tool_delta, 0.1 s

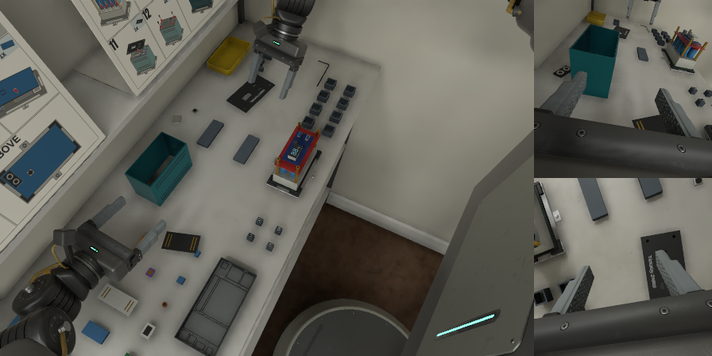R 16 656 648, -27 87 -40, -82 0 57, 80. L -231 657 304, 48 21 85, 87 0 -49, 89. Base. Camera 1585, 2 86 51, 100 -2 0

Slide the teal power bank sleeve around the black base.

R477529516498501503504 L493469515501499500497 B500500500
